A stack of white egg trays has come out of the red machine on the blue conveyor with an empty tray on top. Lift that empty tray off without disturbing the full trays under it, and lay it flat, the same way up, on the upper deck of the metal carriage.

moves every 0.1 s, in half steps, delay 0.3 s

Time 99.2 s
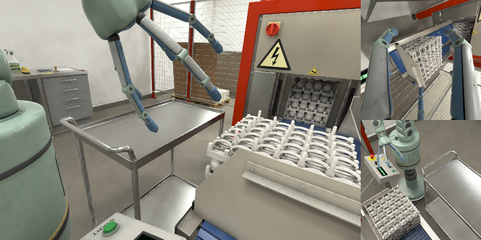C522 R499517340552573544584462462182t500400692i595469692m559581692r441581692l405469692e423421311

hold
R510502499501502502500t500505500i496501500m497496500r503496500l504501500
R526502496504506505500i495502500l505502500
R541504495504512507500t500510500i491503500m494492500r506492500l509503500
R549502495504514507500t500510500i489503500m493491500r507491500l511503500
R551498494504514507500t500509500i489503500m494491500r506491500l511503500
R549498497505514509500t500506500i490503500m494491500r506491500l510503500
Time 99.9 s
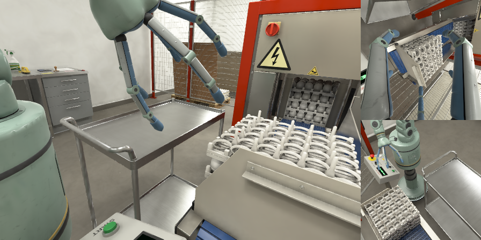C522 R504518339551574543584467457174t500407692i588471692m555575692r445575692l412471692e429421312

R550498499505516509500t500505500i490503500m494491500r506491500l510503500
R549496501504516507500t500506500i490503500m494491500r506491500l510503500
R549498501504516507500t500507500i490503500m494491500r506491500l510503500
R551496502504514507500t500508500i490503500m494491500r506491500l510503500
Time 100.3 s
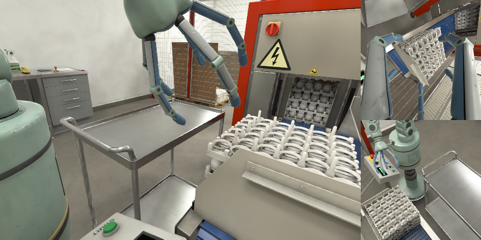C522 R515517338550577540582474448145t500418692i574476692m545563692r455563692l426476692e439421317

R550498505505514509500t500509500i489503500m493491500r507491500l511503500
R548498506504514507500t500509500i489503500m493491500r507491500l511503500
R547500508504514507500t500509500i489504500m493491500r507491500l511504500
R547500508502516508500t500509500i489504500m493491500r507491500l511504500
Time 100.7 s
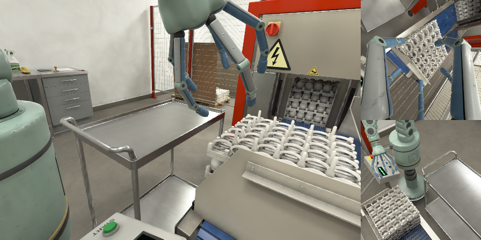C522 R525517339548579538577482439120t500428692i561480692m537551692r463551692l439480692e449422323

R547500510502516508500t500510500i489504500m493490500r507490500l511504500
R544504513505514509500t500510500i489504500m493490500r507490500l511504500
R544506513505514509500t500510500i488504500m493490500r507490500l512504500
R545508515504514507500t500512500i488504500m493490500r507490500l512504500
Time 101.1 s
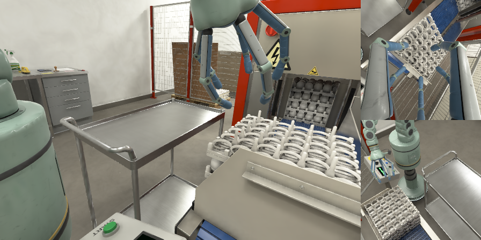C522 R535517341546582534571489431091t500441692i547485692m528539692r472539692l453485692e458424329

R543508518504514507500t500512500i488504500m492490500r508490500l512504500
R541514516502514508500t500512500i488504500m492490500r508490500l512504500
R542518520502514508500t500513500i488504500m492489500r508489500l512504500
R541520523504514507500t500513500i494502500m496495500r504495500l506502500
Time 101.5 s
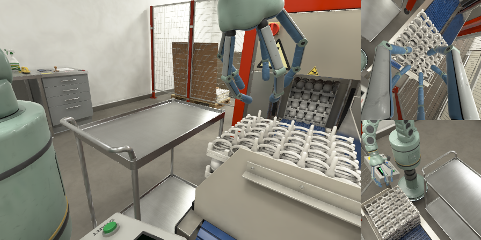C522 R544519344543585531564496424060t500456692i531490692m519526692r481526692l469490692e466429333

R541522523505514509500t500513500i495502500m497496500r503496500l505502500
R536528522503514510500t500505499i497501499m498498499r502498499l503501499
R535528522502512508500t500512495i480507492m488484492r512484492l520507492
R533532523504512505500t500503500i499500500m500499500r500499500l501500500
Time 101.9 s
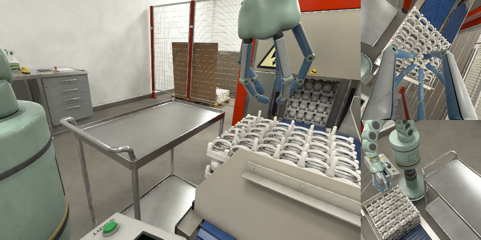C522 R553524349539588528556502417033t500473692i521493692m512517692r488517692l479493692e475435335

R529528518503510503500m503504502r497504502
R519520515503508503500t500499503
R511514507
R508506504502502499500
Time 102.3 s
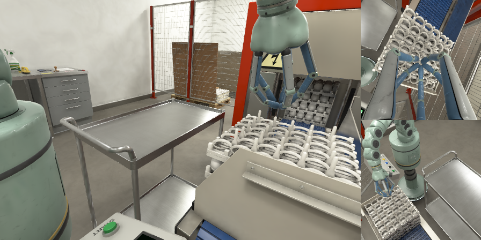C522 R560530354536590526549506413022t500479691i515495691m509513691r491513691l485495691e482442336

R503502503
hold
hold
hold
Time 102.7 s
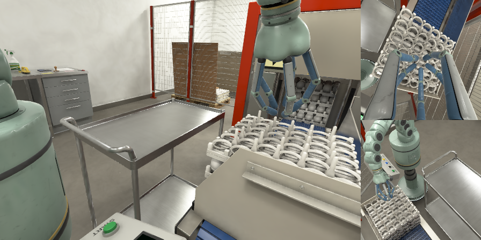C522 R561532355535590526547507412026t500481692i518494692m511515691r489515691l482494692e484444335

R502502499
R508512499
R515526501
R520540504e520538489
R523550507
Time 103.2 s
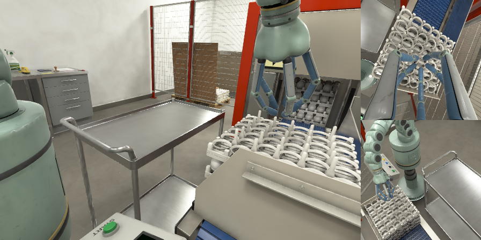C522 R561533355536590526547507412026t500481692i518494692m511515691r489515691l482494692e485445335

R521550508
R520544510
R515538508
R513530506
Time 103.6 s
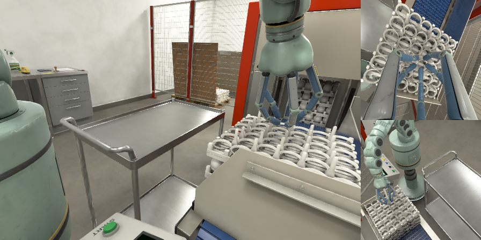C522 R566541356535590526547507412026t500481692i518494692m511515691r489515691l482494692e490453333

R509524508
R506516504
R503508503
hold
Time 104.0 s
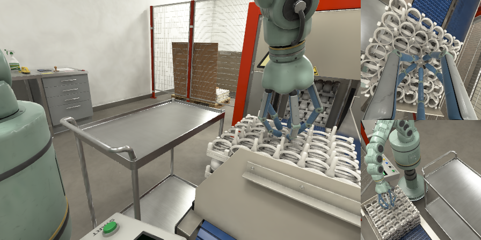C522 R569549358535590526547507412026t500481692i518494692m511515691r489515691l482494692e493459332

R500500500
Rt500504500i497501500m498498500r502498500l503501500
Rt500506500i495502500m497496500r503496500l505502500
Rt500506500i495502500m497496500r503496500l505502500
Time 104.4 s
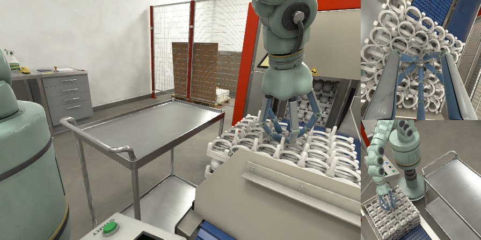C522 R570550358535590526547507412026t500481692i518494692m511515691r489515691l482494692e494459332

Rt500506500i495502500m497496500r503496500l505502500
Rt500506500i495502500m497496500r503496500l505502500
Rt500506500i495502500m497496500r503496500l505502500
Rt500506500i495502500m497496500r503496500l506502500
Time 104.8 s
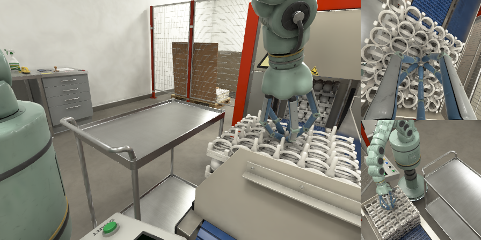C522 R570550358536590526547507412014t500488692i513496692m508511692r492511692l487496692e494459332

Rt500501499i494502500m497496500r500499500l500500499
Ri497501499m499499499l500500499
Rt500515493i483506491m490486492r510486492l518506491
Rt500524489i472509484m483477485r518475485l531510485
Rt500525488i470509483m482475484r519473483l532510483
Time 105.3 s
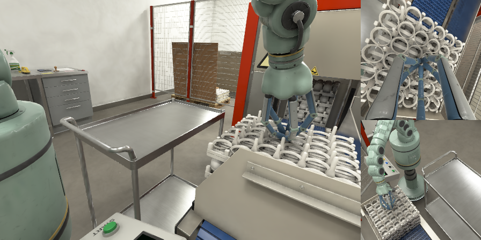C522 R570550358536590526547507412007t500491692i508497693m505507692r494509692l489497692e494459332

Rt500524489l531510484
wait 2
R502496499
R502490499498500501500
R500484500
R501476504496500506500
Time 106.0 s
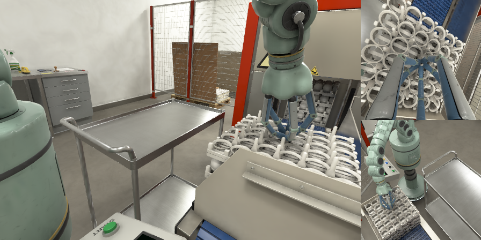C522 R570550358535590526547507412003t500494692i507498692m505506691r495507691l492497691e494459332

R504466505493500511500t500525487i469510482m480473482r519473483l531510483
R505460503493500511500t500528485i465511479m478470479r522470479l535511480
R504454499494500508500t500531483i462512476m476468476r524467477l538512477
R501452497t500532482i461513475m475466475r525465475l540513476
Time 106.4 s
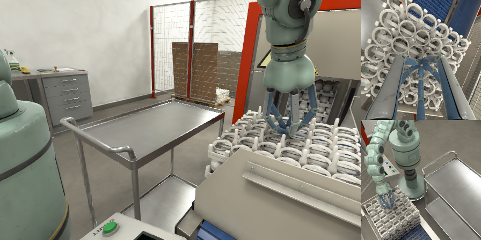C522 R569546359531592523546506412002t500494692i506498691m504506691r495507691l493498691e496458332

R502454499
R497464499e498488492
R500472500e502494493
Re501498496
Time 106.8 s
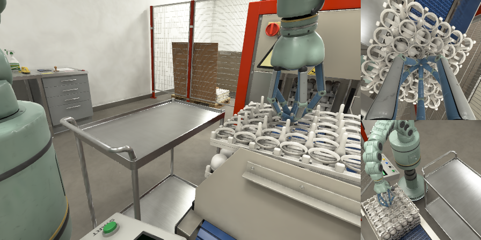C522 R570536358528594520546505411002t500494692i506498691m504506691r495507691l493498691e497455332

R500496500
hold
hold
R489498512
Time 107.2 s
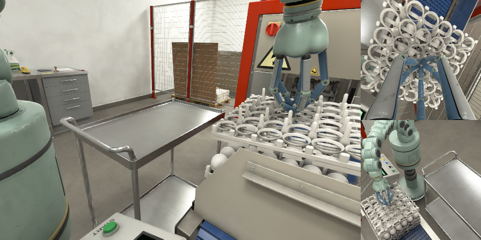C522 R570533358528594520546505411002t500494692i506498691m504506691r495506691l493498691e497454331

R477498526
R464496545
R454494559
R441496572
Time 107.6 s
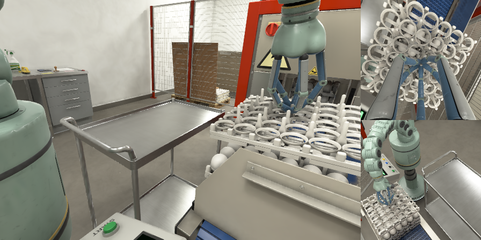C522 R567533361528594520546506412002t500494692i506498691m504506691r495506691l493498691e495452333

R433496580
R428496584e440480580
R429496586
R428500584499500503500
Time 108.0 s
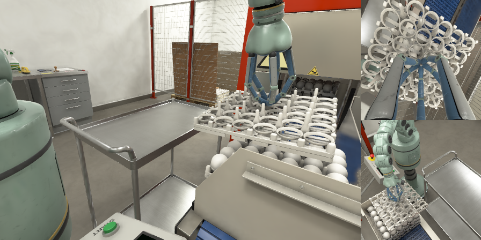C522 R556533375528594521546506411002t500494692i506498691m504506691r495506691l493498691e485445348

R428498590499500503500
R429500586t500532482i462512476m476466474r524466475l540512476
R429500586
R429504586
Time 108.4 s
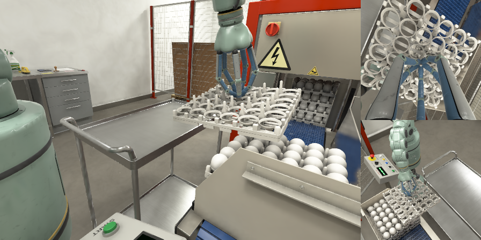C522 R541532393528594520546505411002t500494692i506498691m504506691r495507691l493498691e471442365

R429502586
R429502586
R430504588499500503500t500533482i462511477m476466475r524465476l540512476
R430506588e454502546
